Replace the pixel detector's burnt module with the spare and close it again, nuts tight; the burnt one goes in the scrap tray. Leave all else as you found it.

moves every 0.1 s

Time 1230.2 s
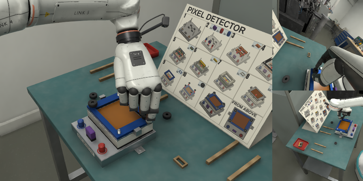C536 R506627402500600500527500404012t521543676i522589678m510564589r486560579l469559572e422546357

Rt501496500i500504500
Rt500494500i499506500m500498507r500499502l501498505
Ri499505500m500499506r500498509l500498504
Rm499499510r500498507l501498508
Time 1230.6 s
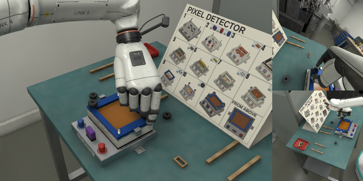C536 R506627402500600500527500404020t521537676i521596678m510562594r486559583l469558576e423546357

Rm499500507l501499504
R499498499500495500500m500501506r500500503
R499495499500488500500m500500503l500500502
R499495499500476500500m500500503r500500503
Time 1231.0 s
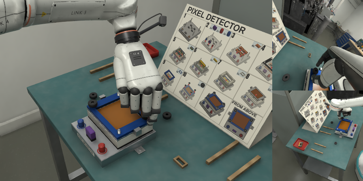C536 R506626402500600500535500406022t521536676i521597678m509562602r486558589l469556580e421545355

R499497499500462500500m500500503r500500503l500500502
R499498499500453499500r500500503l500500502
R499498499501451499500r500500503l501500502
R499499499501452499500r500499502
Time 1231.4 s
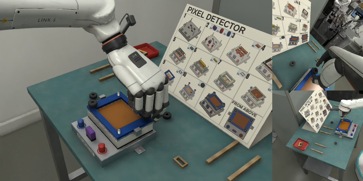C536 R506626402499600499580500440022t521536676i521597678m509562605r486558592l469556583e407540340

R499499499501454499500l501499501
R498498499502458499500l500499501
R499498499502465499500
R500498499502472499500
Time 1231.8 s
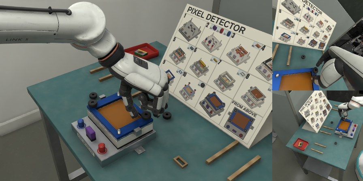C536 R505626402499600499600501508022t521536676i521597678m509562605r486557594l470555584e396540329

R500499499502476499500
R500499499501477499500
R500499499501478500500
R500499499501478500500
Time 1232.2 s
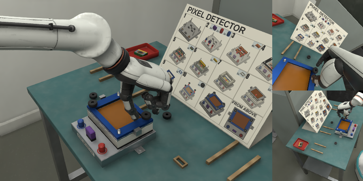C536 R505626402500600499590501543022t521536676i521597678m509562605r486557594l470555584e393540327

R500499499501478500500
R500499499501478500500
R500500499501477501500
R501500500501477501500
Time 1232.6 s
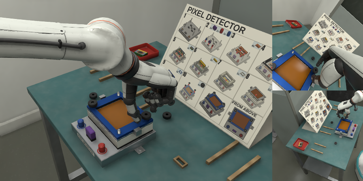C536 R505626402500600498570501571022t521536676i521597678m509562605r486557594l470555584e395540329

R501499500501476501500
R500499500501475501500
R501499500501474501500
R501500500501469501500
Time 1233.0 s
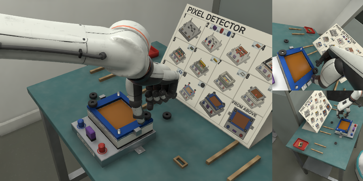C536 R505626402501600499538501592022t521536676i521597678m509562605r486557594l470555584e402540333

R500501500501465501500
R500500499500462501500
R500500499500459502500
R501500499500460502500
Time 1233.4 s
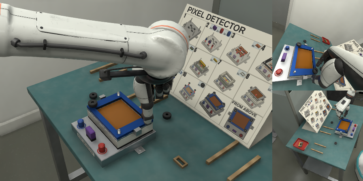C536 R505626402503600500482501598022t521536676i521597678m509562605r486557594l470555584e419542338

R501503500499469502500
R500504500499479502500
R499503500499489502500
hold
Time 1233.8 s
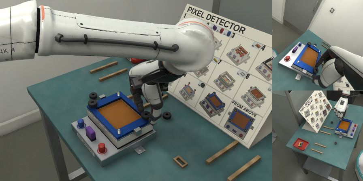C536 R505627402502600500449501586022t521536676i521597678m509562605r486557594l470555584e430545342

hold
Rt500502500i500497500
Rt500504500i500494500
Rt500504500i500494500
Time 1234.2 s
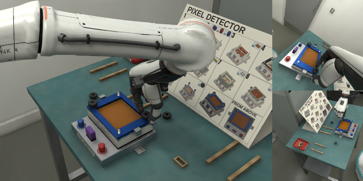C536 R505627402501600500449501586018t521538676i521594678m509562605r486557594l470555584e430546342

Rt500504500i500494499
Rt500503500i501494499
Rt500503500i500499500
Rt500504500
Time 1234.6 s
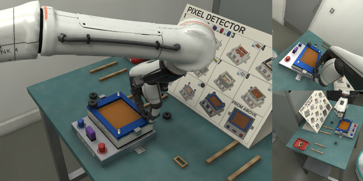C536 R505627402501600500449501586012t521542676i522590678m509562605r486557594l470555584e430546342

Rt500504500
Rt500502500i500495499r500500499
Rt500504499i501491498m500500497r500501497l501501497
Rt501508498i502488497m500499495r500500496l501501496
R499500499500506500500t501508497r500500496
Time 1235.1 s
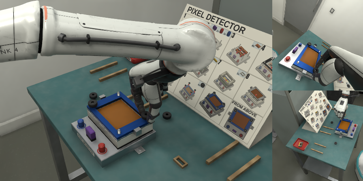C536 R505627402501600499450501587010t521544677i522588678m509561601r486557590l470556581e430546342

R499500499500513500500t501510497i502489497m500500495r499500496l501501496
R499499499501521500500i501489497m500500495r499500496
R499499499501528500500m500500496r500501496l500501497
R499499499500532499500m500500496r500501496l500500497
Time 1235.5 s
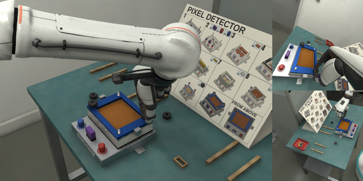C536 R505627402499600499483501599009t520544676i522588678m510561596r486557585l470558577e422543339

R499499499500533499500m500500496r500501496l500501497
R499499499501532498500m500500496r500501496l500501497
R499499498501532498500t503510498m500501497l500501497
R499500499500531498500m500501497r499502498l500501498
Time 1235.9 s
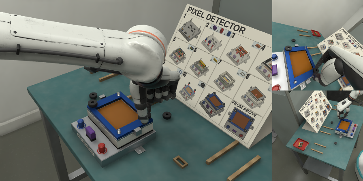C536 R505627402499600499532501595009t520545676i522588678m510562591r486558581l469559573e407540335

R499500499500530499500
R499500499500528499500t504509498m499502499r499502499
R499500500500526498500
R499500500500524498500
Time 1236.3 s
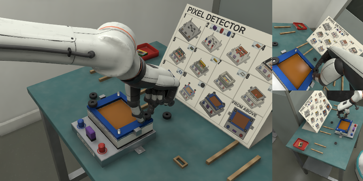C536 R505627402499600500567501574010t521545676i522588678m509564589r485560580l469559572e397540331

R499500500500523499500
R499500499500522499500
R499500499499522499500
R499500499499522500500
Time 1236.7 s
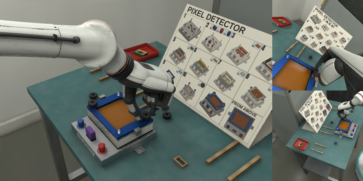C536 R505627402500600500586500551010t521545676i522588678m509564589r485560580l469559572e393540328

R499500500500522500500
R499500500499523500500
R499500499499525500500
R499500500499528499500
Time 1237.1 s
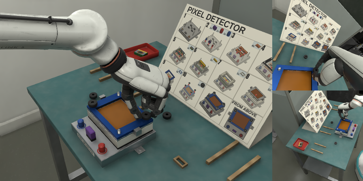C536 R505627402500600501599500512010t522545676i522588678m509564589r485560580l469559572e395540328

R499500500499530499500
R500500500499532500500
R500500500499532501500
R500500500499532501500
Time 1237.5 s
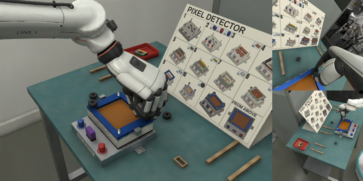C536 R505627402500600501594500465010t522545676i522588678m509564589r485560580l469559572e401540333

R500500500499532500500
R500500500499532501500
R500500500499532501500
R500500500499532501500
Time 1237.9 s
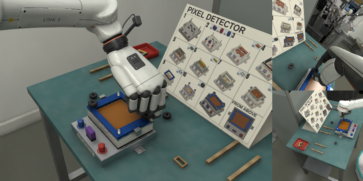C536 R506627402501600501566500425010t522545676i522588678m509564589r485560580l469559572e411541345

R499500500499531501500
R500501499500530501500
R500500500500524501500
R500500500499517501500
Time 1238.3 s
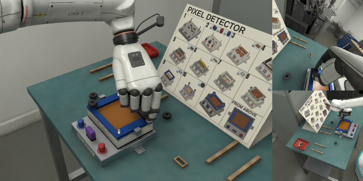C536 R506627402501600501532501405010t522545676i522588678m509564589r485560580l469559572e420545355

R500500500499509501500
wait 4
Rt501506498i501493498
Rt500502500i500498500
Rt500499500i500501500
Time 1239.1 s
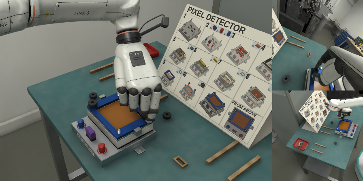C536 R506627402500600500527500404012t521544676i522589678m509564589r485560580l469559572e423546357

Ri500501500
Rt501498500i500501500
Rt501497500i500502500
Rt500494500i499507500m500499503r500499502l500499502
Rm500498506l501497504
Rm500498510r500498508l501497508
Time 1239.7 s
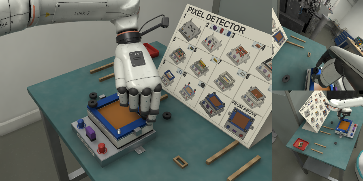C536 R506627402500600500527500404020t521538676i521596678m509563593r486559582l469558575e423546357

Rm500500507r500499506l500499505
R499499499500499500500t500499500m500501506l501500503
R499497499500493500500m500500503r500500503l501500502
R499495499500485500500m500500503l501500502
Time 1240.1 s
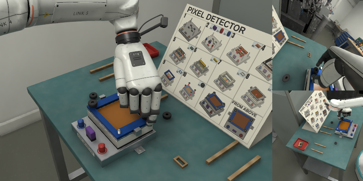C536 R506627402500600500532500405022t521537676i521598678m509562601r486558588l470556580e422546356

R499495498501470500500m500500503r500500503l500500502
R499497499501457500500m500500503r500500503l500500503
R498498498500450499500m500500503
R498498499500449499500r500499502l501499502
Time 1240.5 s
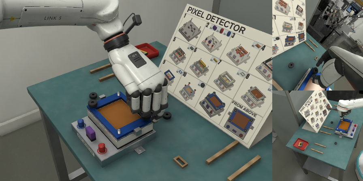C536 R505626402499600500572501431022t521537676i521598678m509562604r486558592l469556584e409541343

R498498499501452499500
R499498499502455499500
R500498498502460499500
R500498498502469499500
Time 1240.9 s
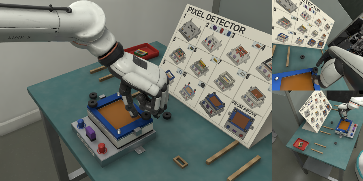C536 R505626402499600498600501503022t521537676i521598678m509562605r486557594l470555585e397540329

R500498499502475499500
R500499499501477499500
R500499499501477499500
R500500499501478500500
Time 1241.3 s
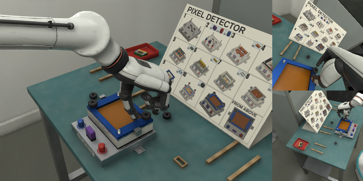C536 R505626402500600498592501540022t521537676i521598678m509562605r486557594l470555585e393540327

R501499499501478500500
R501499499502479500500
R501500499502479501500
R501500499501478501500
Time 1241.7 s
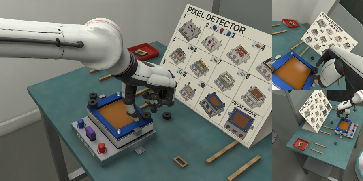C536 R505626402500600499574500568022t521537676i521598678m509562605r486557594l470555585e394540329

R500500499501477500500
R500500500501476500500
R500499500501475501500
R500499500500472501500
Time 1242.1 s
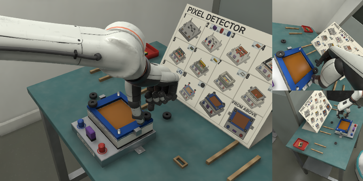C536 R505626402501600499544500590022t521537676i521598678m509562605r486557594l470555585e400540332

R500500499500468501500
R500500499500466502500
R501500499500462502500
R501500500500458502500
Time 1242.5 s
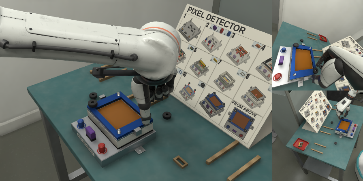C536 R505626402503600499493501600022t521537676i521598678m509562605r486557594l470555585e415541337

R500502500500462502500
R500504500500471502500
R500504500499482502500
hold
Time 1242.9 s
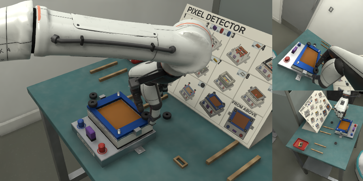C536 R505627402502600500450501587022t521537676i521598678m509562605r486557594l470555585e429545342

hold
R499499500500500501500
Rt500504500i500493499
hold
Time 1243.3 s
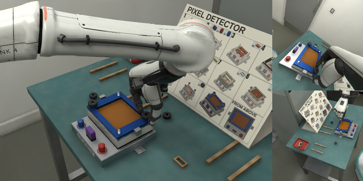C536 R505627402501600500449501586020t521537676i521596678m509562605r486557594l470555585e430546342

Rt500504500i500494500
Rt500503500i500496500
Rt500503500i500496500
Rt500503500i501495500
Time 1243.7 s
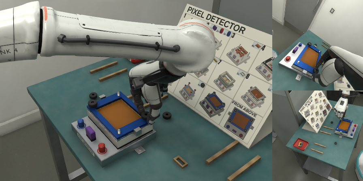C536 R505627402501600500449501586012t521542676i521590678m509562605r486557594l470555585e430546342

Rt500504500i500499500
Rt500502500i500496499l500500499
Rt501505498i501493497m500500497r500500497l500501497
Rt501509498i502489497m500499495r500500496l501500496
R499499499500503500500r500500496l501501496
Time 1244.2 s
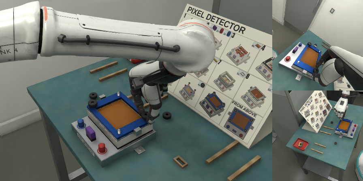C536 R505627402501600500450501586010t522544676i522588678m509562602r486557590l470556581e430546342

R500498499500509500500m500500495r500500496l501501496
R500499499500517500500t501508498m500500495r500501496l501501496
R499500499500526500500m500500496r500501496l500501497
R499499499501530499500m500500496r500501496l500501497
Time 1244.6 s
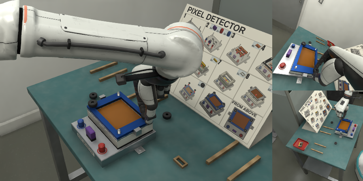C536 R505627402500600499478501598010t521544676i522588678m510562596r486558585l470557577e424543340

R499498498501532499500m500500496r500501496l500501497
R499499498501532499500m500500496r500501496l500501497
R499499498500532498500m500501496l500501497
R499499498500531498500r500502498
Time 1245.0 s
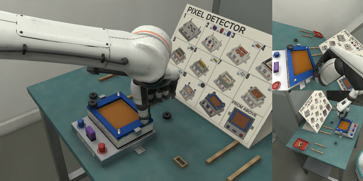C536 R505627402499600499520501598010t521544676i522589678m510562591r486559581l470559573e409540335

R499499498500532499500m500502498l500501499
R499499498500530499500
R499499498500527498500r499501499
R499499499500524498500
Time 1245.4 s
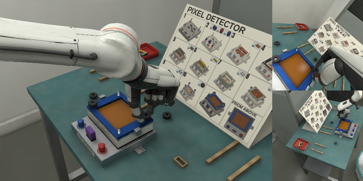C536 R505627402499600500564501577011t522545676i522589678m510564589r486561580l469560572e398540331

R499500499500523499500
R499500499499523499500
R499500499499522499500
R499500499499522499500
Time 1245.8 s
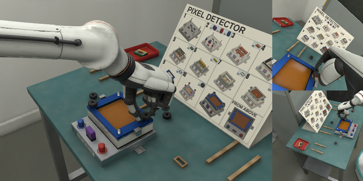C536 R505627402499600500586500551011t522545676i522589678m510564589r486561579l469560572e393540328

R499500498499521499500
R499500498499522500500
R499500499499524500500
R500500499499526500500
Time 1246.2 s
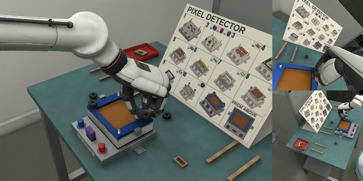C536 R505627402500600501598500518011t522545676i522589678m510564589r486561579l469560572e394540327

R500500499499528500500
R500500499499531500500
R499500500499531500500
R499501500499531500500
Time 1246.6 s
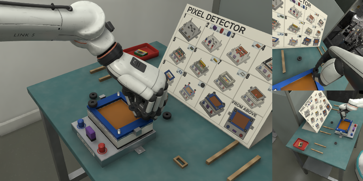C536 R505627402501600502596500472011t522544676i522588678m510564589r486561579l469560572e400540332

R499501499499531501500
R499500499499532501500
R499500499499532501500
R499500499499531502500
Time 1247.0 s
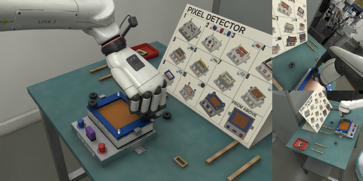C536 R505627402501600502571500430011t522544676i522588678m510564589r486561579l469560572e409541343

R499501499499531502500
R500501499499531501500
R499500499499527501500
R499501500499521502500
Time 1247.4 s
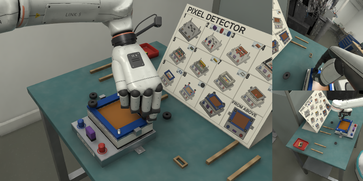C536 R505627402501600501538500408011t522543676i523588678m510564589r486561579l469560572e419545354

R499501500500513501500
R499501499500506501500
R499501499500501501500t503509498
hold
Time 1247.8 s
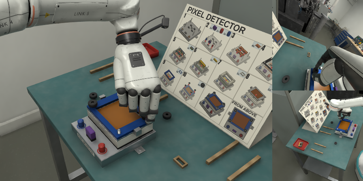C536 R505628402501600501526500403011t521544676i523587678m510564589r486561579l469560572e422546357

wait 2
Rt501504499i500496499
Rt499500500i500499500
Rt500499500i500501500
Rt500498500i500502500
Rt500498500i500502500
Rt500497500i499504500m500499502r500499501l501499501
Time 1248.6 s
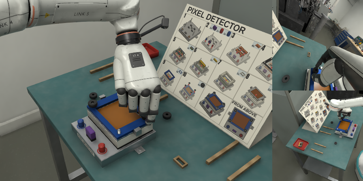C536 R505628402500600501526501404014t521541676i523590678m510564589r486561579l468560572e422546357

Rt500494500i499506500m499499507r500498506l501498505
Rt500496500m499498510r500498507l501498506
Rm499498510r500499508l501499506
Rm500500508r500499508l501499506
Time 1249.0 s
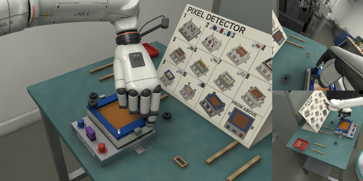C536 R505628402500600501527501404021t521537676i522597678m509561601r486558589l469557580e422546357

R500498499500496500500r500499506l501498505
R500496500500489500500m500501503l501499504
R499495500500479500500
R499496499500465500500r500500501
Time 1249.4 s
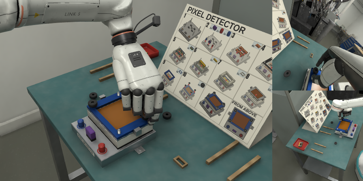C536 R506627402499600500549501413021t521537676i522597678m509562605r486557593l470556584e419544353

R500497499500454499500
R499497499501450499500
R498498499501452499500
R498498498501454499500
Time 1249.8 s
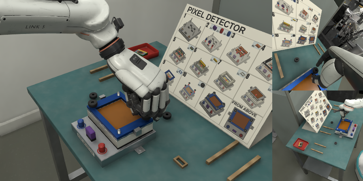C536 R505627402499600499592501460021t521537676i522597678m509562605r486557594l470556585e405540337

R499498498501456499500
R499498499502463499500
R500498499502471499500
R500498499502476499500
